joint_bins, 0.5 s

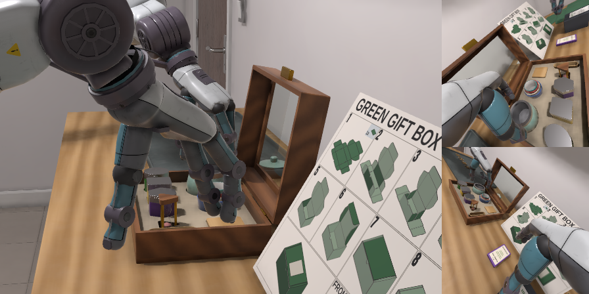R joints 96 88 -48 99 105 -70 -22, 647 -565 164, 0 0 -100, 85 53 0, 119, tips 21 -14 152, 30 130 154, 6 130 155. L joints 144 29 -112 102 85 -42 35, 766 -70 97, 2 -2 -100, -72 70 -2, 52, tips 21 -8 153, 21 -107 155, 8 -54 93. Torso joints 349. Base. Camera 582 -1235 423, 17 95 -26, 98 -17 1

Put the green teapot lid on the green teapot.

128 128 128 128 128 128 128 255 128 128 128 128 128 128 128 128 128 135 142 127 140 137 122 120 113 128 128 128 128 128 128 128 128 128 128 128 128 128
